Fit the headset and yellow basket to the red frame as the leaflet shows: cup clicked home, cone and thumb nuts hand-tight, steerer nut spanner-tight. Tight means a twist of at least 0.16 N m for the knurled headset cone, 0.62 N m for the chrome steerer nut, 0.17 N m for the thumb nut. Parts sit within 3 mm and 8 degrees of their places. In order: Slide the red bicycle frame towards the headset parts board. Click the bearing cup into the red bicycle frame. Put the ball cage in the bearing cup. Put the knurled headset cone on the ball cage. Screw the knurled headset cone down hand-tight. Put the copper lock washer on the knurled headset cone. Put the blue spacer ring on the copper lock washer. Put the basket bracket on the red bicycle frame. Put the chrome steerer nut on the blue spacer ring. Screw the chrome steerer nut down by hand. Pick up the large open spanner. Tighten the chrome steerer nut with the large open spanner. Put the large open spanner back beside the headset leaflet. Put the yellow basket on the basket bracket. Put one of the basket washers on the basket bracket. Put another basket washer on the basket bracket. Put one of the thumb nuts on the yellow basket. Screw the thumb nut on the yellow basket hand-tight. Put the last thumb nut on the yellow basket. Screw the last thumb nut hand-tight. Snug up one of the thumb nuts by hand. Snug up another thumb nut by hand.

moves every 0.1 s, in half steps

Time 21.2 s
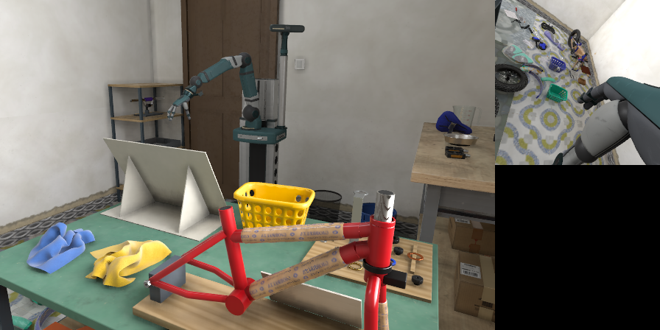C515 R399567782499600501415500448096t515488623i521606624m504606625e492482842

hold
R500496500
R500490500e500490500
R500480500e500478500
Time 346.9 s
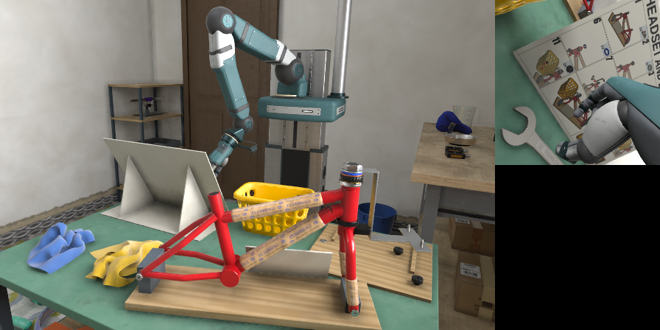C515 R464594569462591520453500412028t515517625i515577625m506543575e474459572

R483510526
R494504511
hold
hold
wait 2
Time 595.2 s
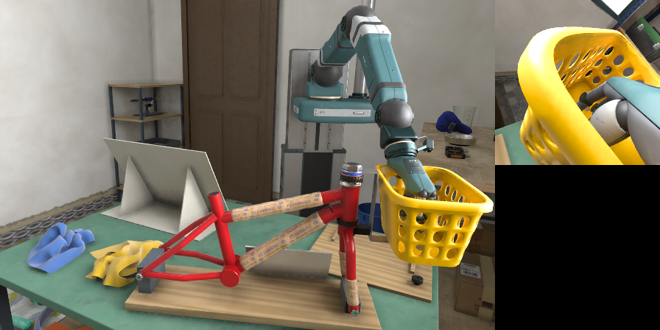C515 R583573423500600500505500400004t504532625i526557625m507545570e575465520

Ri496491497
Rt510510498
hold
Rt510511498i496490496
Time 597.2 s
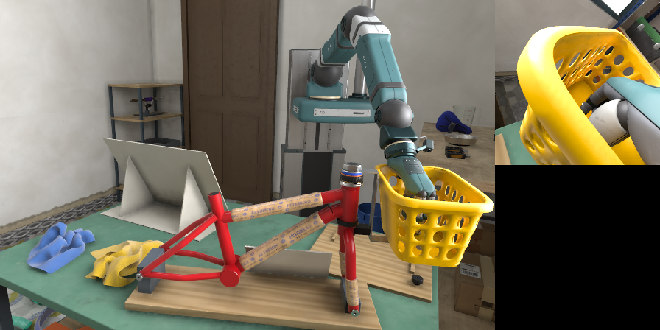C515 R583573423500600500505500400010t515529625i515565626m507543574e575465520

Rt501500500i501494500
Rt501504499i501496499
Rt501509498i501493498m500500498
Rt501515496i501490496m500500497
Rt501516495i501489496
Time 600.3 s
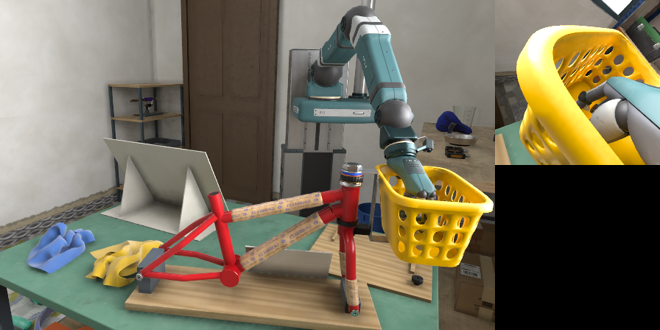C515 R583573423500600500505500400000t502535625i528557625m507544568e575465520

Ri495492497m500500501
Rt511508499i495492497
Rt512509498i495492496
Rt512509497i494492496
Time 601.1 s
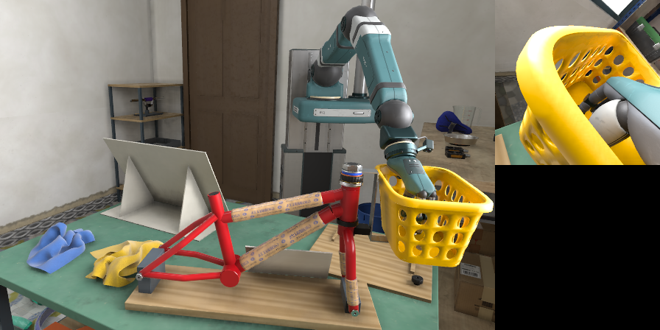C515 R583573423500600500505500400008t510529625i519561625m507544570e575465520

Rt505501500i496501500
Rt503498500i498504500
Rt503497500i500505500
Rt499498499i502504499
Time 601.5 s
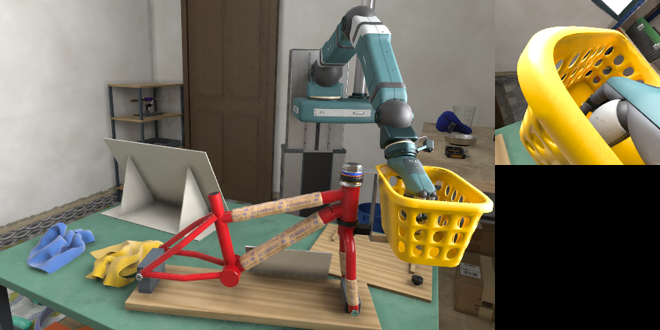C515 R583573423500600500505500400013t514527625i515565625m507544570e575465520

Rt493500500i507501500
Rt487504500i512497500
R500500500t486507500i513493500
Rt492508500i508492500
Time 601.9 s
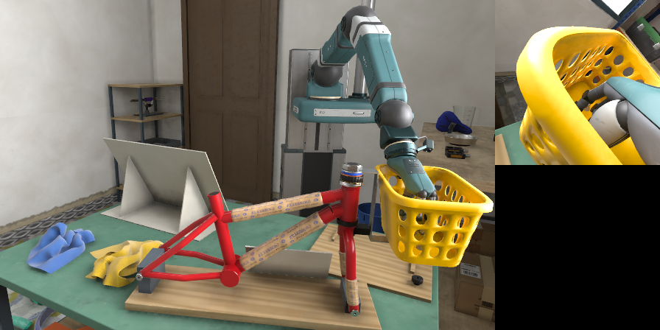C515 R583573423500600500505500400010t503529625i527564625m507544570e575465520

Rt501510499i501491499
Rt509513498i495488497
Rt511513498i493487496
Rt512508499i495491497
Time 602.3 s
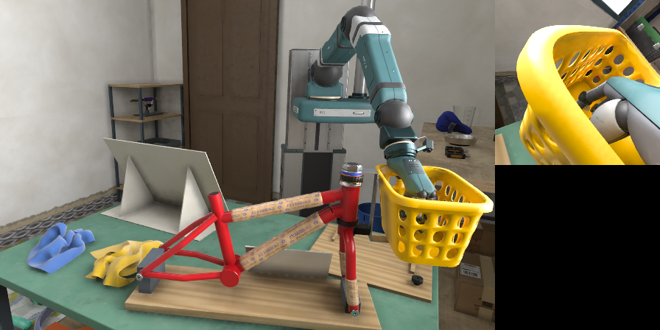C515 R583573423500600500505500400000t502535625i528557625m507544570e575465520

Ri495492497
Rt512508498i495492496
Rt512509498i494492496
Rt513510497i494492496
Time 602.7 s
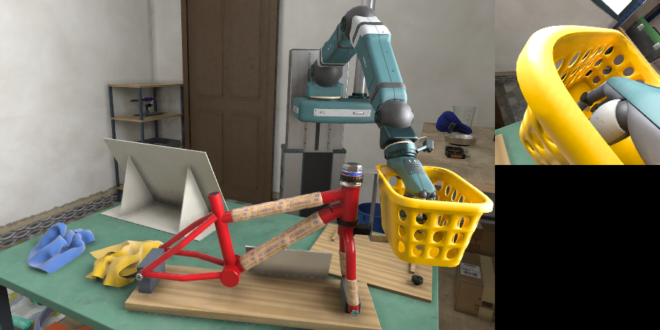C515 R583573423500600500505500400004t504532625i525559625m507544570e575465520

Rt513511497i494491496
Rt513513496i495490496
Rt512514496
hold
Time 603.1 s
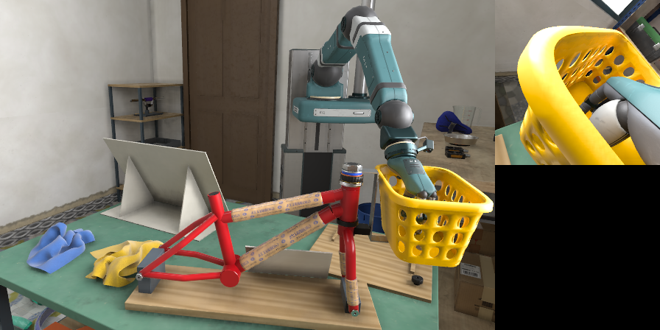C515 R583573422500600500505500400009t510529625i517561625m507544570e575465520

Rt505500500i498503500
Rt504497500i499506500
Rt502497500
Rt496498500i505503500
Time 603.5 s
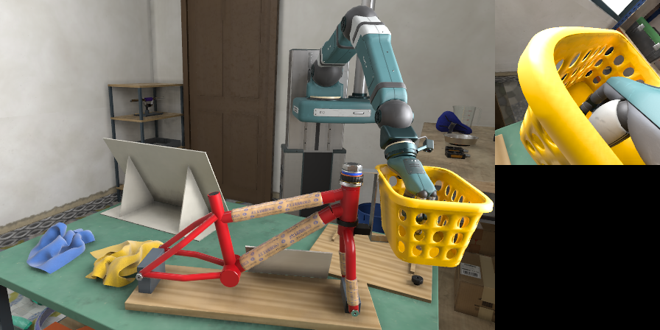C515 R583573423500600500505500400013t514527625i516566625m507544570e575465520

Rt489502500i510498500
Rt486506500i513494500
Rt489508500i510492500
Rt497509499i504492499
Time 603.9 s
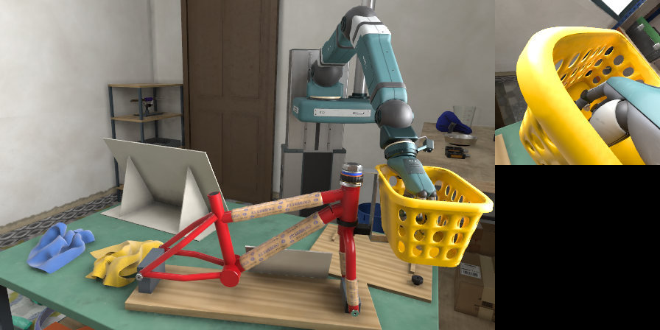C515 R583573423500600500505500400008t501530625i529562625m507544570e575465520

Rt506512499i497489498
Rt510513498i493487496
Rt512508499i494491497
hold
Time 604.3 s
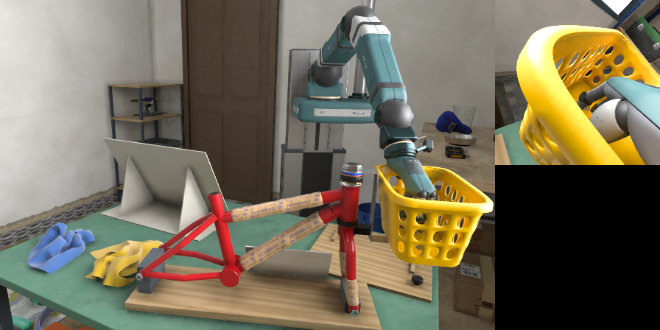C515 R583573423500600500505500400000t502535625i527557625m507544570e575465520

Rt511508499i495492497
Rt512509498
Rt513509497i495492496
Rt514510497i495492496
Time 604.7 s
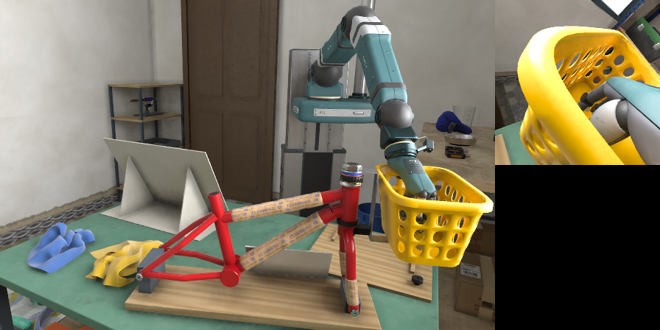C515 R583573423500600500505500400003t504533625i524558625m507544570e575465520

Rt514511497i494491496
Rt514512497
Ri496490496
Rt508500500i497503500
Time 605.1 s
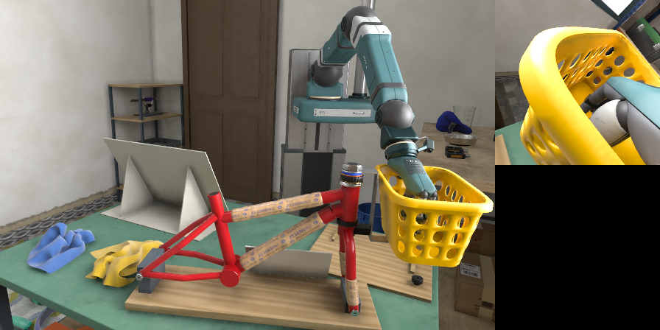C515 R584573422500600500505500400008t508529625i517561625m507544570e575465520

Rt507497500i498505500
Rt505496500i499506500
Rt499498500i503504500
Rt492501500i508501500
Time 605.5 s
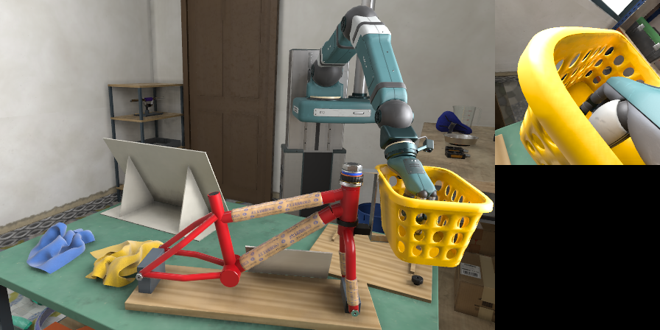C515 R583573423500600500505500400014t514526625i516567625m507544570e575465520

Rt487505500i513496500
Rt487507500i513493500
Rt493508500i507492500
Rt502510499i499490498
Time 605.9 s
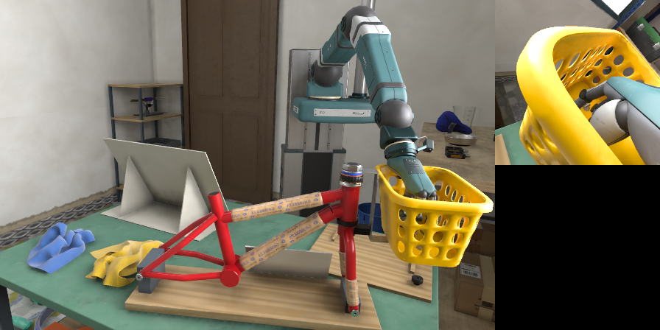C515 R583573423500600500505500400006t500531625i531561625m507544570e575465520

Rt509513499i493487497
Rt511513498i493488496
Rt512508499i495492497
hold
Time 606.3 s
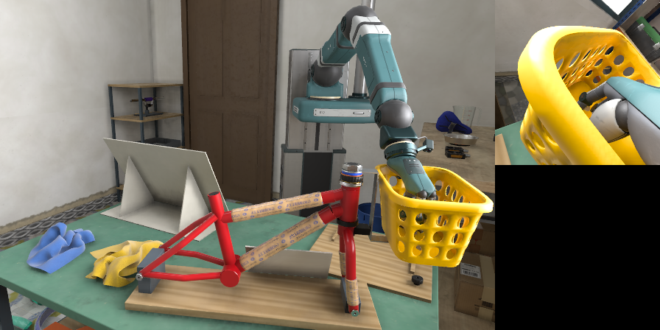C515 R583573423500600500505500400000t502535625i527557625m507544570e575465520

Rt513508499i495493497
Rt513509498i494492497
Rt514509497i494492496
Rt515510497i495492496
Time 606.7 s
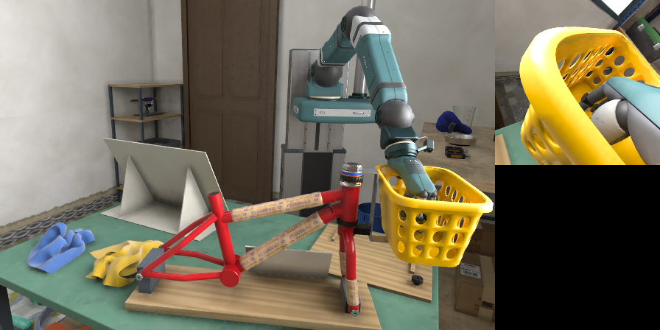C515 R584573423500600500505500400003t503533624i523558625m507544570e575465520

Rt515511497i495491496
Rt515512497
hold
Rt510498500i497505500
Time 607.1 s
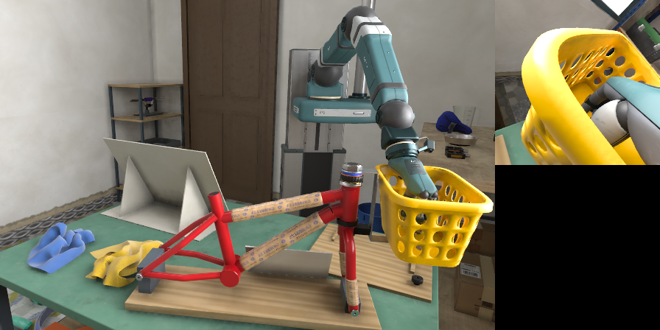C515 R584573422500600500505500400007t506530624i517560625m507544570e575465520

Rt509495500i498507500
Rt506496500i500506500
Rt497499500i506502500
Rt489503500i511498500
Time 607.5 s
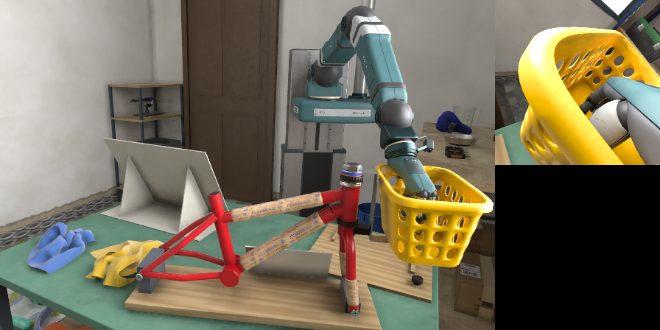C515 R583573423500600500505500400015t513525624i517567625m507544570e575465520

Rt486507500i513494500
Rt490508500i509493500
Rt499510500i503491499
Rt507512500i496489498
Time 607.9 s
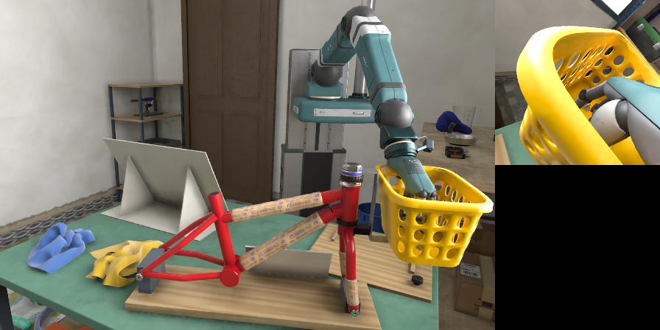C515 R583573423500600500505500400004t500533625i530560625m507544570e575465520

Rt511513499i493487497
Rt512509499i494491497
hold
Rt513509498i495492496
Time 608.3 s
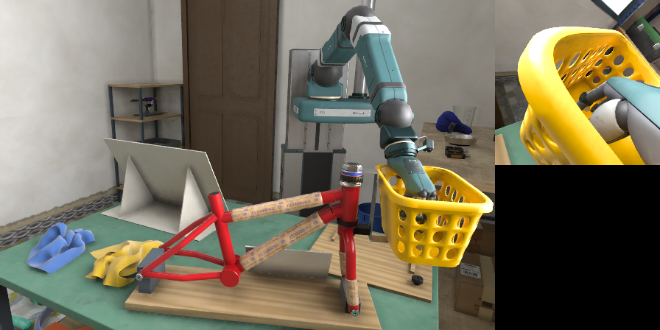C515 R583573423500600500505500400002t502534625i527557625m507544570e575465520

Ri494492496
Rt513510497i494491496
Rt513511497i494491496
Rt514511497i495490496
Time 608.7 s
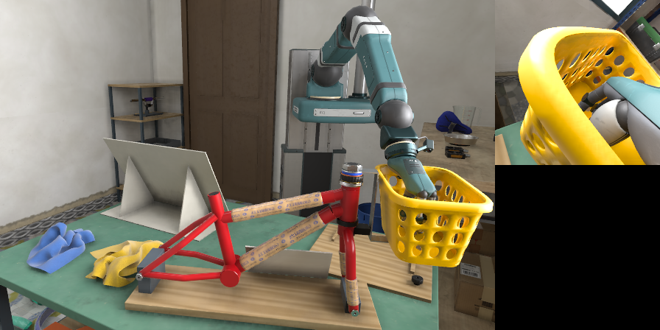C515 R583573423500600500505500400005t504532624i522560625m507544570e575465520

Rt514512497i496490496
Rt514513497
Rt510511497i499491497
Rt510503499i499499499
Rt509496500i498506500
